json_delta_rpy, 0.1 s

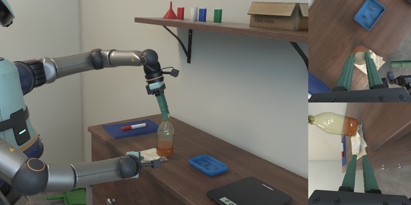R 480 186 32, 0 94 -35, 9 -35 -93, 14. L 545 326 165, 33 -3 -94, -4 -100 2, 24. Camera 727 -935 581, -17 95 -28, 98 19 3

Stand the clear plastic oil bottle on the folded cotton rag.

{"left": {"position": {"x": -4.3, "y": 2.9, "z": 11.8}, "grip": 0.12}}
